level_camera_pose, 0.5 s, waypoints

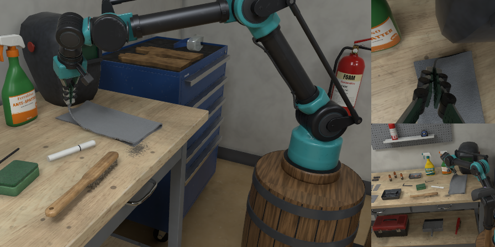R -347 397 1053, -21 89 40, 79 -9 61, 2. Camera 1370, 2 41 91, 100 -5 0
R413599513479589540579491561002

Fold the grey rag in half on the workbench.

R412600513479590539578491562000
